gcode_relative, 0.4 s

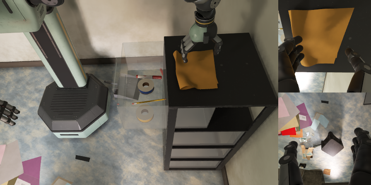R 554 78 938, 0 0 -100, 0 100 0, 126, tips 0 -75 145, 23 74 147, 0 74 147, -23 74 147. L 308 823 963, -1 7 -100, -4 100 7, 100, tips 0 59 145, 23 -58 146, 0 -59 147, -23 -58 146. Camera 896 646 1560, -57 -7 -82, -2 100 -8

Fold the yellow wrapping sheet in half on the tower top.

T2 G91 G1 X55.3 Y0.6 Z-8.7 A5.9 B0.3 C3.0 S99.7
